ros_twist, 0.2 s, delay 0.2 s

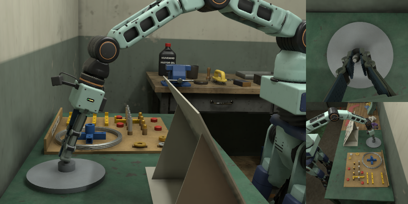R 752 238 921, 33 10 -94, 29 -96 0, 15. Base. Camera 640 1147 1249, -12 -97 -21, -99 11 4

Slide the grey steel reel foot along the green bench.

twist: {linear: {x: -0.004, y: -0.003, z: 0.000}, angular: {x: 0.00, y: 0.00, z: 0.00}}
gripper: {position: 0.000}
cmd_vel: {linear: {x: 0.000, y: 0.000}, angular: {z: 0.00}}
